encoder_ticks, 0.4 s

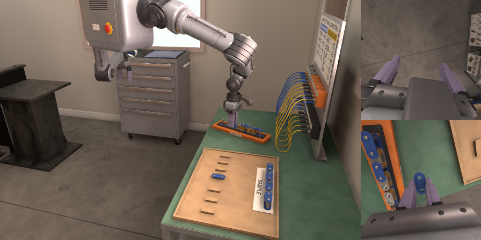R joints 21 69 -54 104 -64 -26 11, 325 -404 943, 0 0 -100, -99 -17 0, 24. L joints 2 5 35 103 10 -107 -44, 360 501 1008, 0 0 -100, 0 -100 0, 94. Torso joints 633. Base. Camera -777 -1092 1539, 66 63 -41, 68 -73 -2
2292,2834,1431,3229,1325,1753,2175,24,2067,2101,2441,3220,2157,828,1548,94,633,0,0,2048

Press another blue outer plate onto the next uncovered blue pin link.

2405,2672,1436,3070,1220,1713,2215,0,2067,2100,2442,3220,2157,828,1548,94,633,0,0,2048
